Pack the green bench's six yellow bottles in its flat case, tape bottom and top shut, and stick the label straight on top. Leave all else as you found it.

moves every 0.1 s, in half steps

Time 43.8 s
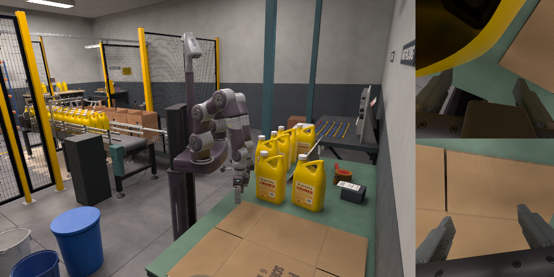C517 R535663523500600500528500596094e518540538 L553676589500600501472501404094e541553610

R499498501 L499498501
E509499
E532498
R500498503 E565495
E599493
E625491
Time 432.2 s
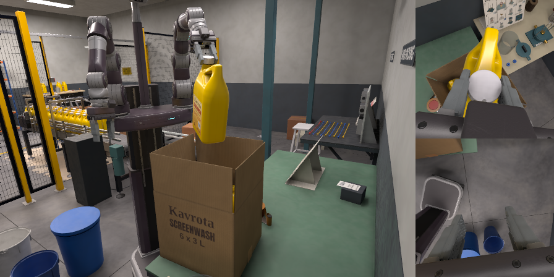C517 R393571485503599486453489413060e385459537 L502500484522577440406500466044e469459586

hold
hold
hold
L495482511
L495482511
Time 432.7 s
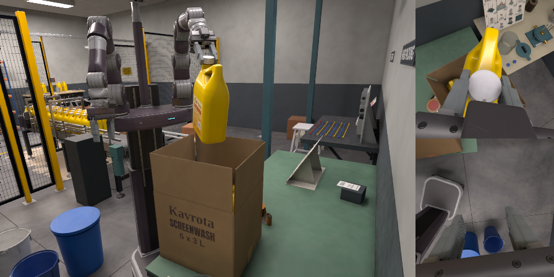C517 R393571485503599486453489413060e385459537 L502500484522577440406500466044e469459586

hold
hold
L497502510
L497528510497496498500
L501554510498488499500
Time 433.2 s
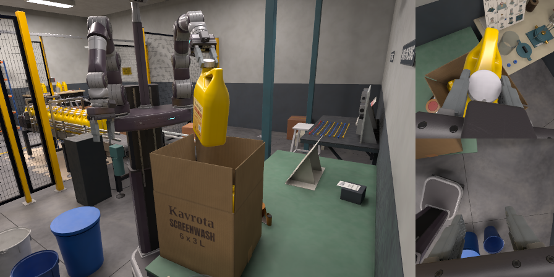C517 R393571485503599486453489413060e385459537 L502505484523576439406500465044e468459587

L508560507498478499500
L513556501498470499500
L516542496498466499500
L516528493497464501500
L515524495496464500500
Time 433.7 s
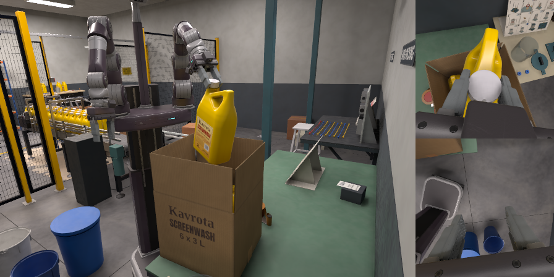C517 R394571485503599486453489413060e385459537 L507523482538577449419500441044e469463579

L515524495496462500500
L516524496497462498500
L519528493498464499500
L525538490498466499500
L533552485502472501500
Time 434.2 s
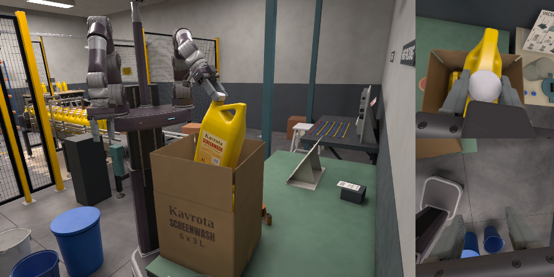C517 R393571485503599486453489413060e385459537 L513535478552577464443500418044e470472566

L539562482502482504500
L538566483505492508500
L533560487505498510500
L522554495505500510500
L511550502505502510500
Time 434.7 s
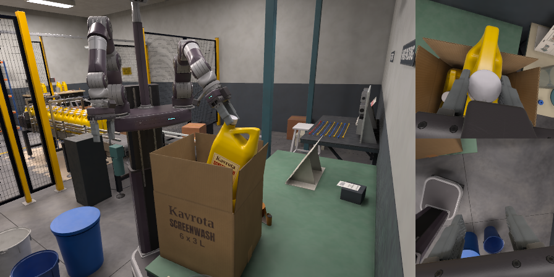C517 R394571484503599486453489413060e385459537 L523557472548583473451500413044e477484552

L500552507506502513500
L495554509508500514500
L491560511507500511500
L483550513505502508500
L470542519501502503500
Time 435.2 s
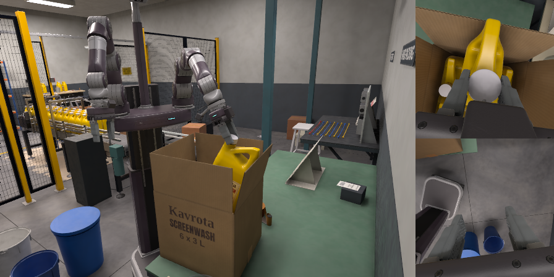C517 R394571485503599486453489413060e385459537 L522575473538590479451500413044e481493547

L457542528499500502500
L452546532
L452548532
L456550530
L460548527
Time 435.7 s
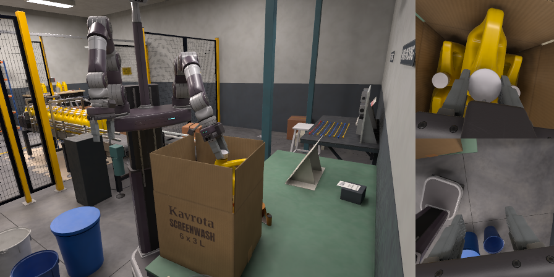C517 R394571485503599486453489413060e385459537 L512592478538590478451500413044e477498546

L464546525
L469542521
L474538519
L478538517
L482538515
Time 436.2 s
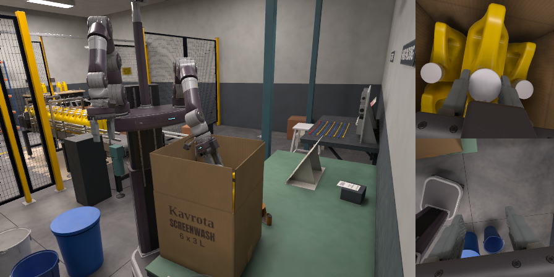C517 R394571485503599486453489413060e385459537 L507609481538590478451499413044e475507543

L484538514
L487528513
L487520513
L488516512
L488516512
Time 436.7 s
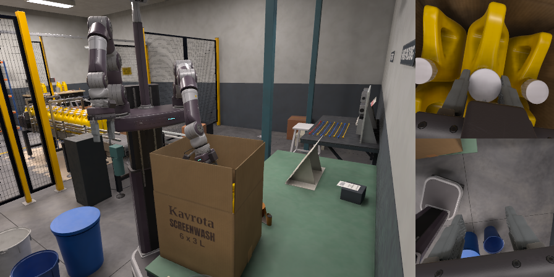C517 R394571485503599486453489413060e385459537 L506621482537590478451500413044e474517541

L489516510
L491516511
L491516511
L491512511
L491500511
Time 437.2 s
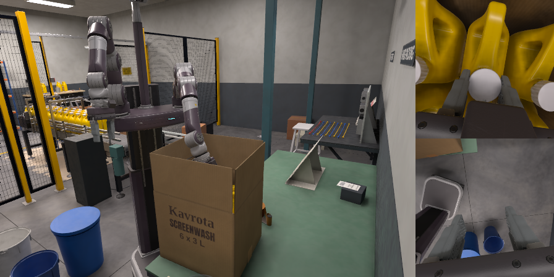C517 R394571485503599486453489413060e385459537 L505630482537590478451499413044e474524540

L495502509503500499516
hold
hold
L499506509502500501500
hold
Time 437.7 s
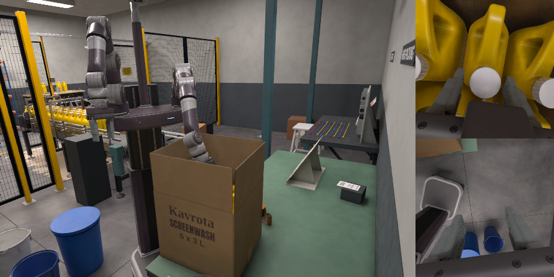C517 R392571486503599486452489413060e385459536 L504630483537590479451500413060e474525539

hold
hold
hold
hold
hold
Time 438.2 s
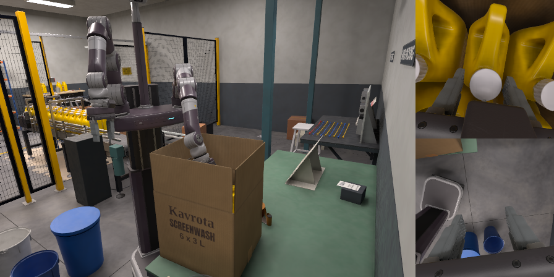C517 R393571485503599486453489413060e385459536 L505631483537591479451500413060e475526540

hold
L502500504
hold
L501498505
hold
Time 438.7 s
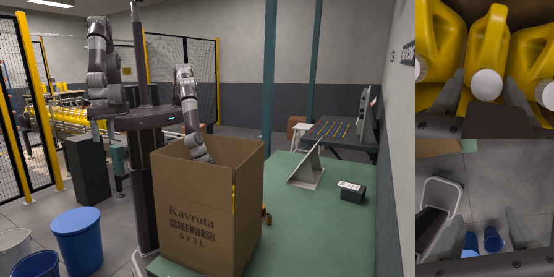C517 R393571485503599486453489413060e385459536 L505631483537591479451500413060e475526540

hold
hold
R506478501497464505460 L497452505
R512460500497426510460 L493408508
R512450503495410511460 L488384509
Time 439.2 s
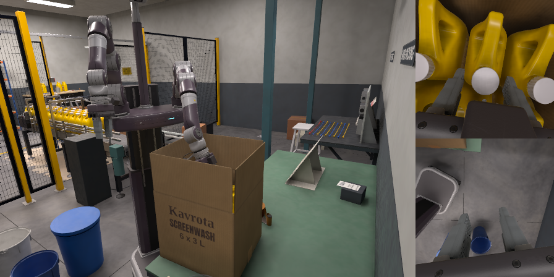C517 R394567484503599485477486404028e385458540 L504622483537590479451500413060e474517541

R512450503495410511472 L484386514
R513450501494410513500 L484386514
R514454499494408513500 L487388511
R514462499494408513500 L488388509
R514472499494410513500 L489388510
